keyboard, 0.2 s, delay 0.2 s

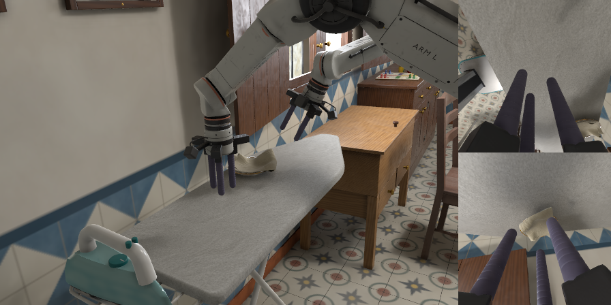R 188 380 1225, -44 89 14, 16 23 -96, 60. L -44 408 890, 0 100 0, -82 0 57, 40. Camera 1411, -2 34 94, 100 7 0

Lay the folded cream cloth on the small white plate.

esc
